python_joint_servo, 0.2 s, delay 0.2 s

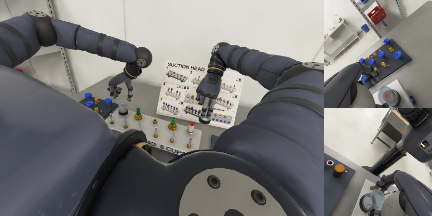R joints 99 33 -101 66 124 -115 -135, 524 -241 182, 0 0 -100, -99 13 -1, 35, tips 15 21 124, 24 71 125, 6 71 125, -10 43 56, -22 42 51. L joints 103 17 -108 89 89 -111 158, 529 134 147, 0 0 -100, 0 -100 0, 52, tips 15 -13 124, 24 -80 125, 6 -80 125, -10 -40 66, -21 -39 60. Torso joints 705. Base. Camera 20 -189 489, 81 21 -55, 30 -95 8
right.servo_j([1.724, 0.572, -1.759, 1.148, 2.167, -2.010, -2.356])
right.gripper.move(0.035)
right.move_thumb(0.015, 0.021, 0.124)
right.move_index(0.024, 0.071, 0.125)
right.move_middle(0.006, 0.071, 0.125)
right.move_ring(-0.010, 0.043, 0.056)
right.move_little(-0.022, 0.042, 0.051)
left.servo_j([1.792, 0.299, -1.887, 1.553, 1.555, -1.931, 2.752])
left.gripper.move(0.052)
left.move_thumb(0.015, -0.013, 0.124)
left.move_index(0.024, -0.080, 0.125)
left.move_middle(0.006, -0.080, 0.125)
left.move_ring(-0.010, -0.040, 0.066)
left.move_little(-0.021, -0.039, 0.060)
torso.move(0.705)
base.move(0.000, 0.000, 0.000)

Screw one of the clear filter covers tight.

right.servo_j([1.800, 0.422, -1.940, 1.196, 2.157, -1.976, -2.655])
right.gripper.move(0.020)
right.move_thumb(0.017, 0.040, 0.120)
right.move_index(0.023, 0.062, 0.123)
right.move_middle(0.005, 0.061, 0.122)
right.move_ring(-0.011, 0.043, 0.056)
right.move_little(-0.021, 0.041, 0.052)
left.servo_j([1.791, 0.296, -1.887, 1.551, 1.554, -1.931, 2.752])
left.move_index(0.024, -0.080, 0.126)
left.move_ring(-0.010, -0.040, 0.067)
left.move_little(-0.022, -0.039, 0.060)
